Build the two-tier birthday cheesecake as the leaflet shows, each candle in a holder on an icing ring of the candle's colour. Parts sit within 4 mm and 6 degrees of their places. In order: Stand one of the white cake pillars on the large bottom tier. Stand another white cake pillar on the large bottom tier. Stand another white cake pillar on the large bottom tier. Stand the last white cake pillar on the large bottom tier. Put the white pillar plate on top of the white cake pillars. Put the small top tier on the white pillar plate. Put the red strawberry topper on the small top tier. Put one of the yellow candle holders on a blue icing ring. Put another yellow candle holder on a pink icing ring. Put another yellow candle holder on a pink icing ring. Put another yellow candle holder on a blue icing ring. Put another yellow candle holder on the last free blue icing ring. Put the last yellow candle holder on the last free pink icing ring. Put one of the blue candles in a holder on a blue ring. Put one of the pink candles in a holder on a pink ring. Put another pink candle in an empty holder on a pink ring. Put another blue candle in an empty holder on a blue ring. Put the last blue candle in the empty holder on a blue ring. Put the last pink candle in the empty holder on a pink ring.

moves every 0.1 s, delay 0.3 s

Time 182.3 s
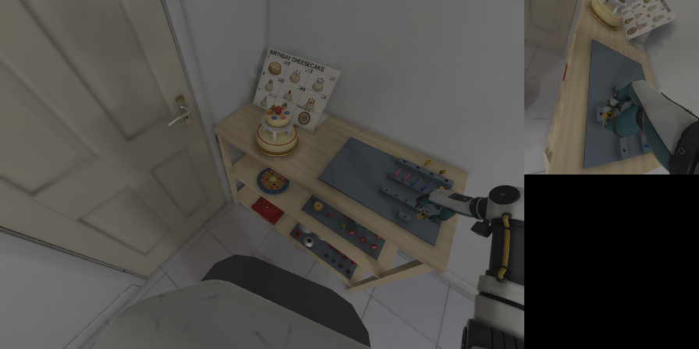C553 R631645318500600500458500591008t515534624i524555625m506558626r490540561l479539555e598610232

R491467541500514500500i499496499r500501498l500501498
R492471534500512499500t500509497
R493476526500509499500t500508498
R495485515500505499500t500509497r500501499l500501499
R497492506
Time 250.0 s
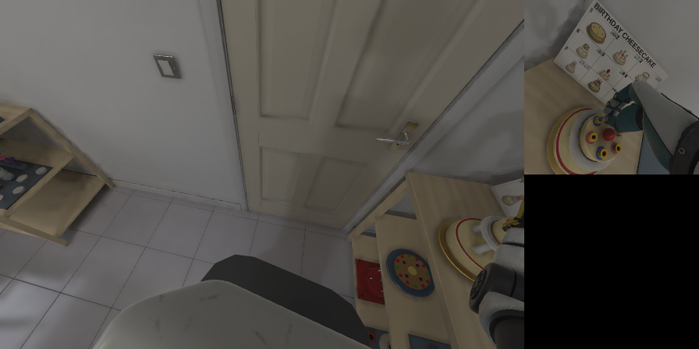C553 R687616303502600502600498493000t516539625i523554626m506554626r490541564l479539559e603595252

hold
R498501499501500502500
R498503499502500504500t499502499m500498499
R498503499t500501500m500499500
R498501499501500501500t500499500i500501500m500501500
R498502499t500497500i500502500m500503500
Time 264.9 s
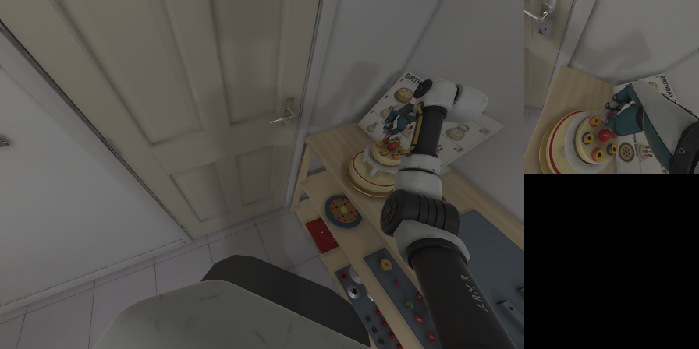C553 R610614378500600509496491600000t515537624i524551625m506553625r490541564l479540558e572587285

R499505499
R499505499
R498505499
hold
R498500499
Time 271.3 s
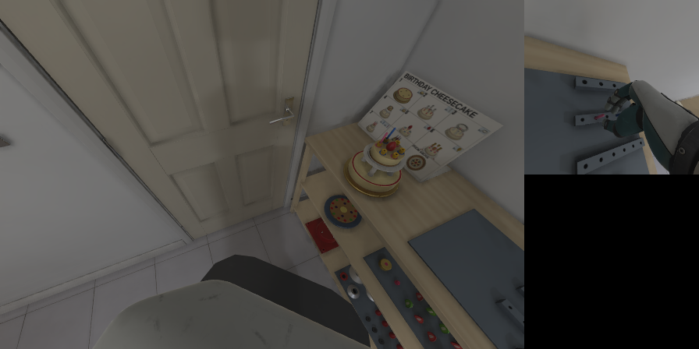C553 R699647255500600501598500480016t515532625i524562625m506562625r490540566l479539560e610598209

hold
R499498500
hold
hold
hold
hold
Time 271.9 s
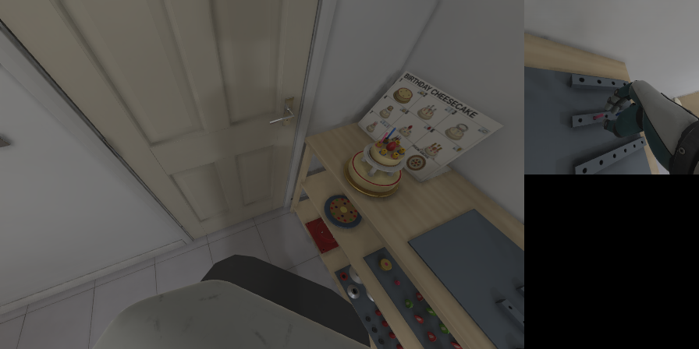C553 R700650254500600500597500478016t515532625i524562625m506562625r490540566l479539560e610599210

hold
R498498501
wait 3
R500502500
R500508501
R499513502
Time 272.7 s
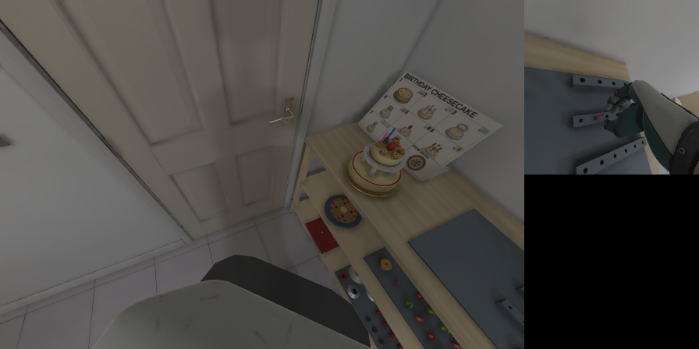C553 R700650254500600500597500478016t515532625i524562625m506562625r490540566l479539560e609599211

R498515502
R498512501
R498508501
R499503500
hold
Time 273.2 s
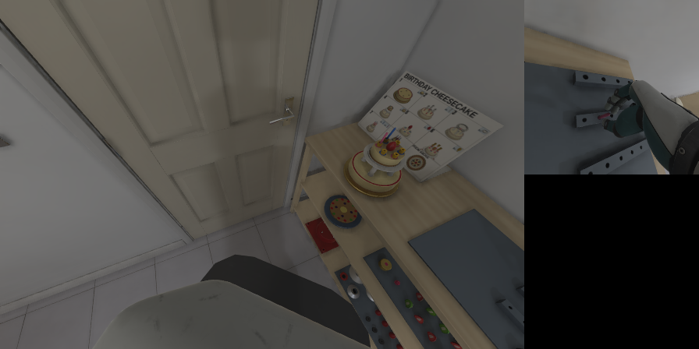C553 R700656255500600500597500478016t515532625i524562625m506562625r490540566l479539560e608601214

hold
Rt500506499i500496500m500496500
hold
Ri500496500m500496500
Rt500504500i500496500m500496500
Ri500496500m500496500
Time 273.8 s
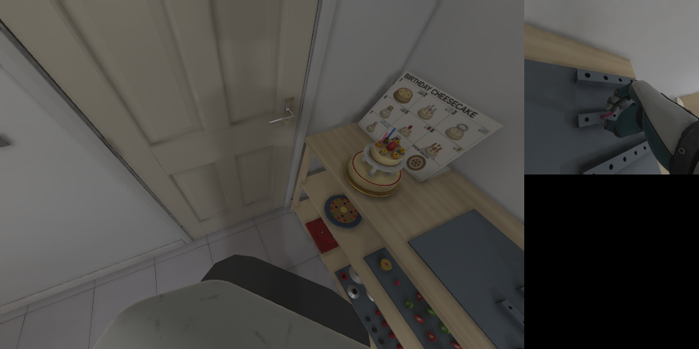C553 R700658255500600500597500478014t515532625i524562625m506562625r490540566l479539560e607602216

Rt500503500i500496500m500496500
Rt500504500i500495500m500496500
Ri500495500m500496500
Rt499500500i499500500m500501500
Rt500500499m500501499r500500499l500500499
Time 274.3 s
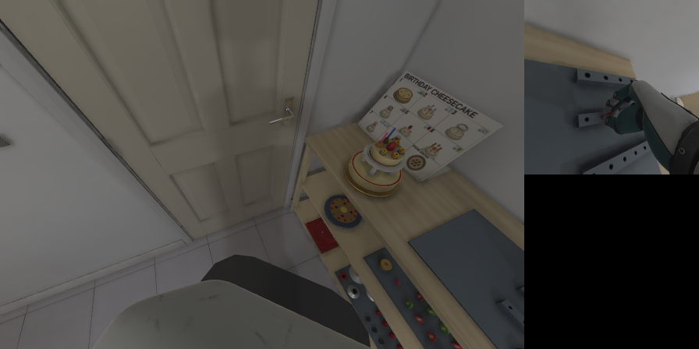C553 R700658255500600500597500478001t515539624i524555625m506555625r490540566l479539560e607602216

R498497500
R498492500t500502500i500498500m500498500
R498485500t500502500r500500499
R498474501500499500500l501501499
R495465505500497500500
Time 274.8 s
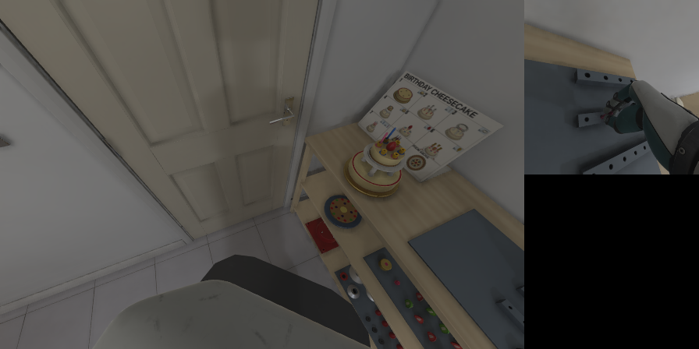C553 R700658255500600500597500478000t515540624i523554626m506554625r490540565l478539559e607602216

R489460514500494500500
R482460524500490500500
R479461531500486500500
R478462535500484500500
R476463538500484501500
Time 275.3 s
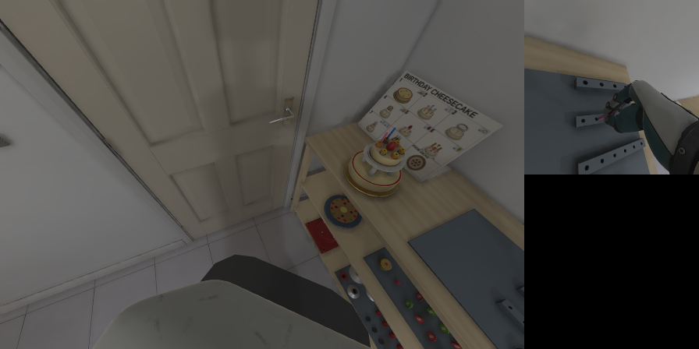C553 R698645258500600500598500482000t515540624i524553626m506553626r490540564l479540558e610598210

R475463539500484501500
R475463539500484500500
R476464539500484500500
R477465537500484500500
R478468534501485501500
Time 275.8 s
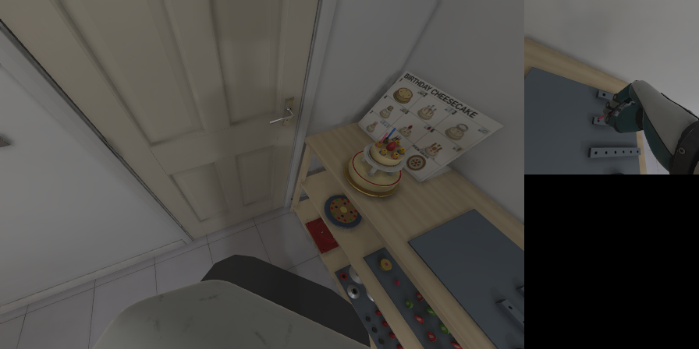C553 R687626276500600500600500509000t515540624i524553626m506553626r490540564l479540558e612596211

R482474526501489501500
R486481518500492500500
R492489508
hold
hold
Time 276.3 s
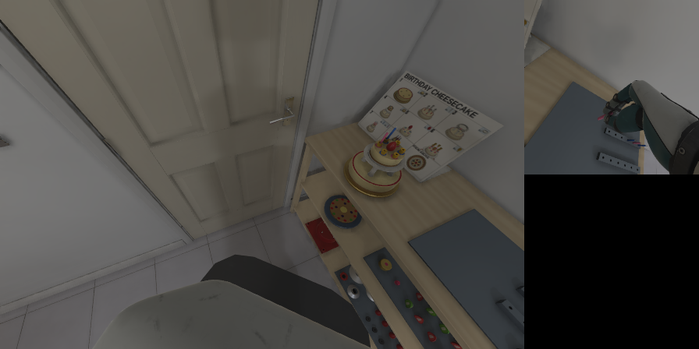C553 R676610293500600500594500534000t515540624i524553626m506553626r490540564l479540558e611597225

hold
hold
hold
B503502508
B509506523
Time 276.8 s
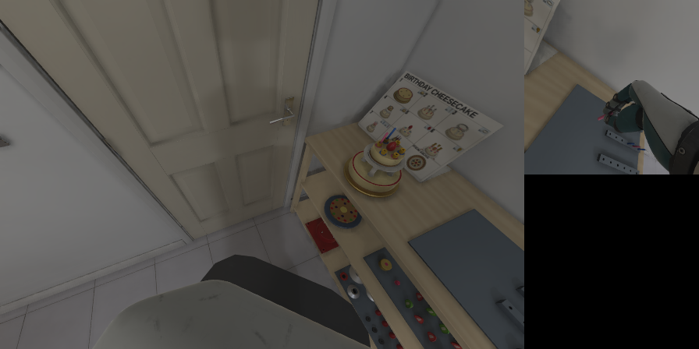C553 R674608295500600500593500537000t515540624i524553626m506553626r490540564l479540558e610597228

B515511540
B520515553
B523518564
R498499504 B525519568
B525519568
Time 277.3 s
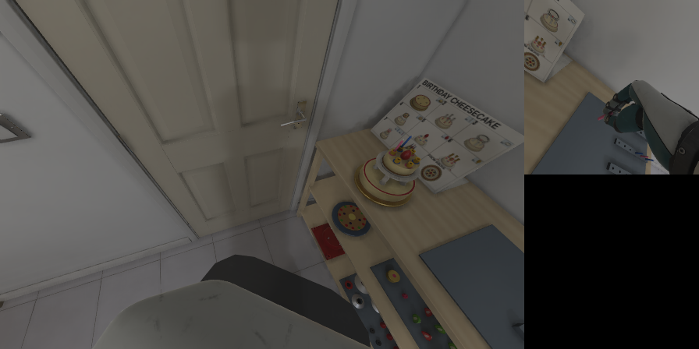C553 R674607296500600501593500537000t515540624i524553626m506553626r490540564l479540558e610598226

B523518564
B520515556
B515511542
B509507526
hold
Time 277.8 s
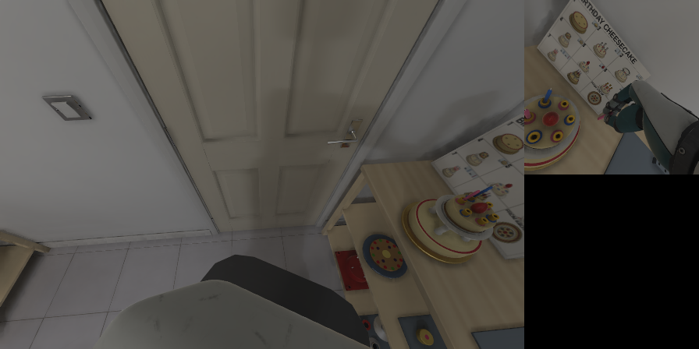C553 R674608295500600500593500537000t515540624i524553626m506553626r490540564l479540558e610598223

hold
hold
hold
hold
hold
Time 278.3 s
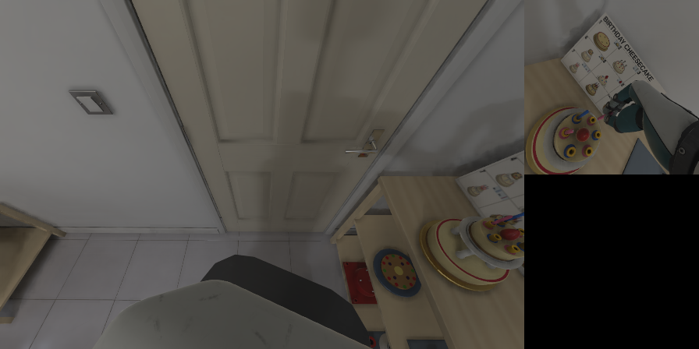C553 R675607294500600500593500537000t515540624i524553626m506553626r490540564l479540558e611597226

hold
hold
hold
R498501498501500499500
R497504499502499498500
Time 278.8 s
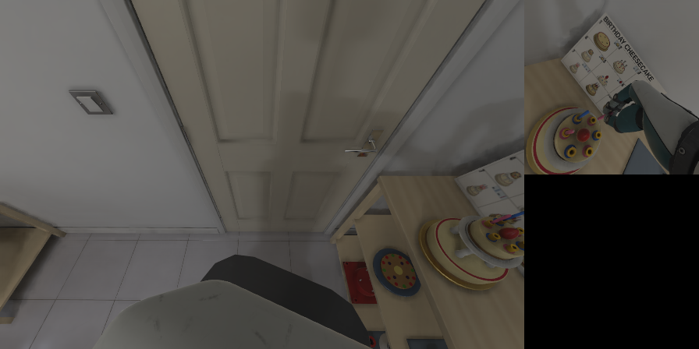C553 R674607295500600500593500537000t515540624i524553626m506553626r490540564l479540558e610598228

R497508500
R497510499
R498507500501500500500
hold
hold
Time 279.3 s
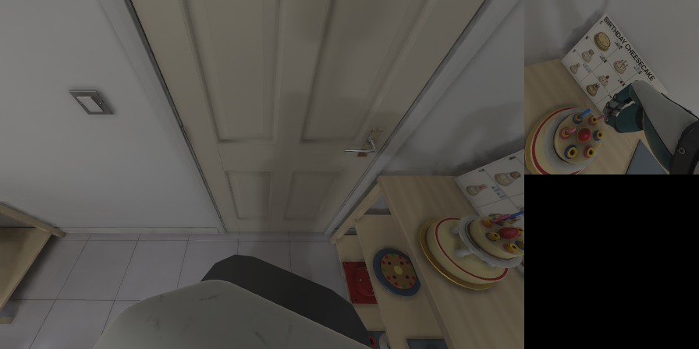C553 R674610295502600502593498538000t515540624i524553626m506553626r490540564l479540558e610598225

hold
hold
hold
R498499500
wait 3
R499499501
R499501502
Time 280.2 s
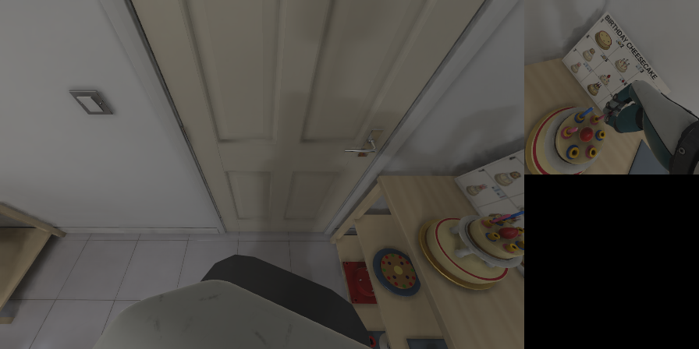C553 R674612295502600502593497538000t515540624i524553626m506553626r490540564l479540558e610599224

R499503501
R499505500
R499506499
R498506499
hold
hold
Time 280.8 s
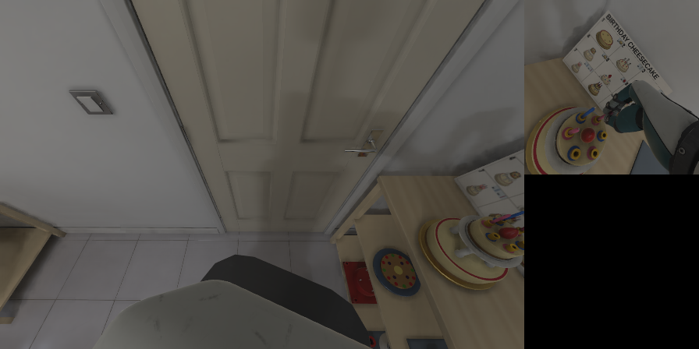C553 R674614296502600502593497538000t515540624i524553626m506553626r490540564l479540558e609600224

R499498500
hold
hold
R499501499500500501500
R499503499501500502500
R499503499t500501500i500500499
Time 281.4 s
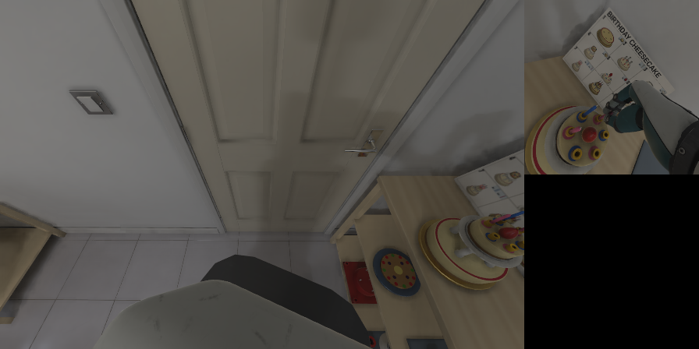C553 R674616296502600502593497538000t515540624i524553626m506553626r490540564l479540558e608601224

R499502499t500499500i500502500m500501500r500500501l500500501
R499502500t500498500i500503500m500503500r500500502
R499502500t500494500i500506500m500506500
R499501500t500492500i500510500m500510500l500499501
Ri500508500
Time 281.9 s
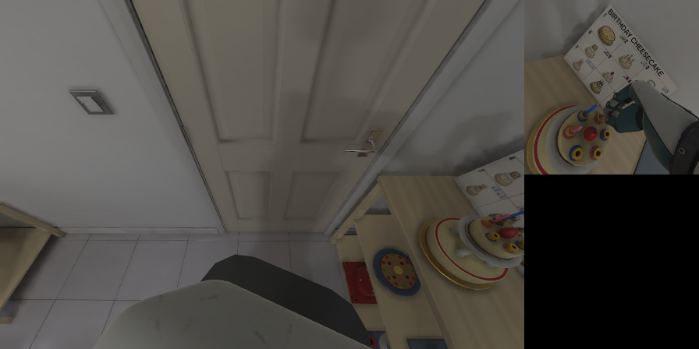C553 R674618295500600503593499538000t515540625i524554625m506553625r490540565l479540558e609601223

Ri500504500m500504500
R498496500
R499491500m500499500
R499484500
R500473498
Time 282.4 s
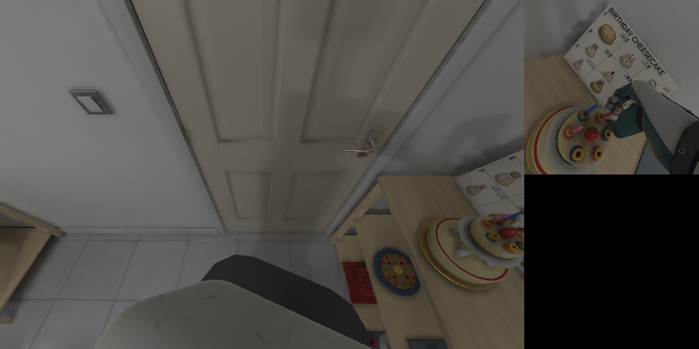C553 R674619295500600503593499538016t515532624i524563625m506563625r490540566l479539560e608601223

R502465496500501500500
R508469490500503500500
R514479483500505500500
R524490472499509500500
R530497464499511500500
